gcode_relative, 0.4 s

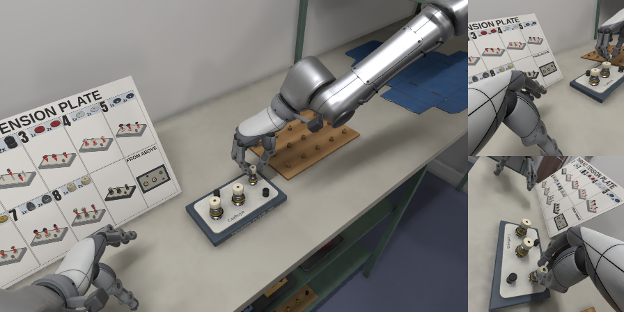R 557 -210 83, -1 2 -100, 61 79 1, 9, tips 17 39 134, 27 64 136, 7 64 136, -11 46 62. L 532 127 78, -6 -45 -89, -91 40 -15, 104, tips 9 10 133, 25 -112 135, 6 -113 135, -11 -113 131. Base. Camera 189 160 601, 56 -47 -68, -67 -74 -4

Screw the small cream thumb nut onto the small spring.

T1 G91 G1 X-0.9 Y1.1 Z0.3 A0.0 B0.1 C-15.8 S0.0
T1 M100 (middle) 0.4 -1.0 -0.8
T2 G91 G1 X0.0 Y0.4 Z-0.1
